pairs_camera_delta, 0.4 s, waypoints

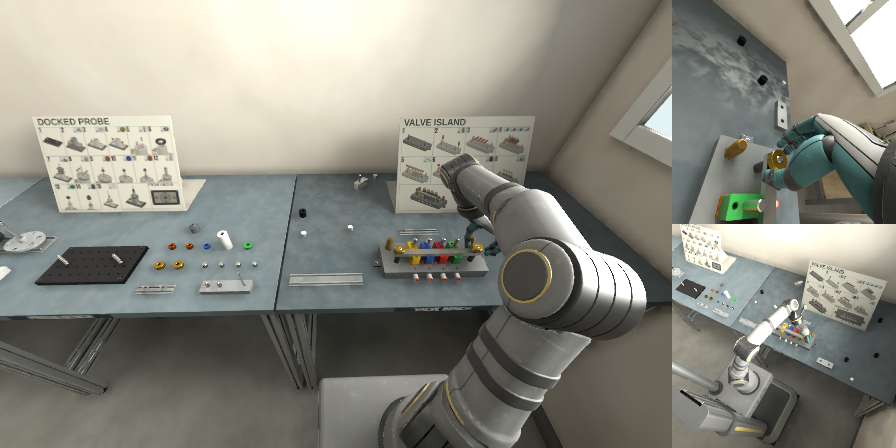R 358 55 615, 0 72 70, 88 34 -34, 34, tips 13 16 105, 18 62 106, 3 62 105. Base. Camera 551, 0 -72 -69

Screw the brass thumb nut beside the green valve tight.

position x=-3 y=+1 z=+0 rotation rx=-0.2 ry=-41.8 rz=-40.6 grip=+1 thumb thumb_x=+0 thumb_y=+0 thumb_z=+0 index index_x=+0 index_y=+0 index_z=+0 middle middle_x=+0 middle_y=+0 middle_z=+0 | base forward=+0 left=+0 turn_left=+0.0
